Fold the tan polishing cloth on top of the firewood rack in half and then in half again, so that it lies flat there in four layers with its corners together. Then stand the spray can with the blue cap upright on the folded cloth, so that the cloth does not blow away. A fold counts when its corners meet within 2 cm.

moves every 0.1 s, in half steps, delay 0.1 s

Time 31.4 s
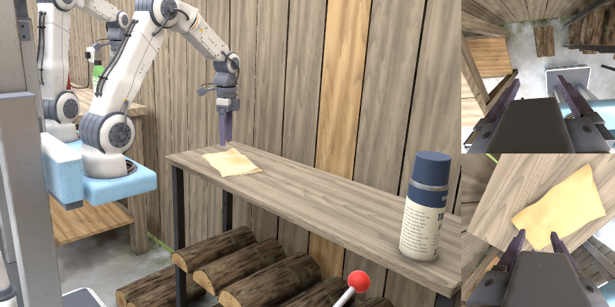C518 R497594569500600500473500404054e453493523 L397564640500600500564500423080e370483574

R512492474500450500500
R514494471500450500500
R516494470500450500500
R517494468500452500500
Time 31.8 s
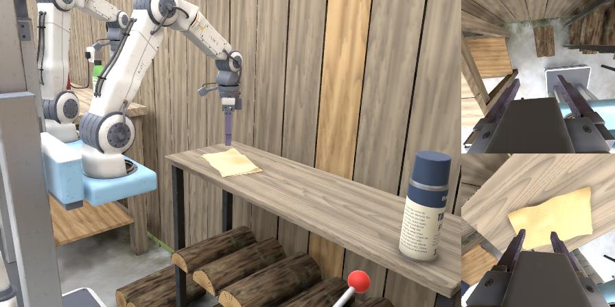C518 R499592564500600500505500400054e453492519 L397564640500600500564500423080e370483574

R516496465500452500500
R517498463500450500500
R517500463500452500500
R512500474500466500500
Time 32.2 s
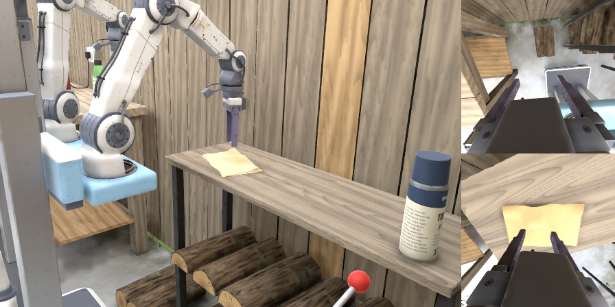C518 R501592559500600500529500404054e453491517 L397564640500600500564500423080e370483574

hold
hold
hold
hold
